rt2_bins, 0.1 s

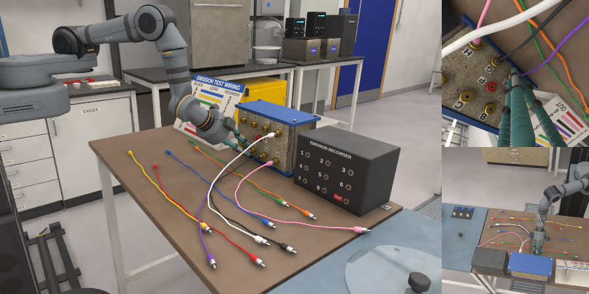R 652 -274 52, 77 -1 -64, -64 1 -77, 22. Base. Camera 2 -1072 473, 53 77 -37, 82 -57 0

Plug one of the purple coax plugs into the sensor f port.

0 124 129 134 128 128 128 200 128 128 128
